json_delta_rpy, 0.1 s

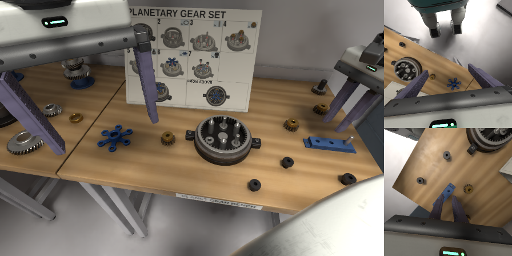R 274 -508 939, 1 1 -100, 99 -10 1, 27. L 373 -11 1062, 0 0 -100, 0 100 0, 128. Base. Head -27 46. Camera 142 -36 1264, 62 -31 -72, -45 -89 0

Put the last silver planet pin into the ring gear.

{"right": {"position": {"x": -9.7, "y": -13.5, "z": -3.1}}}
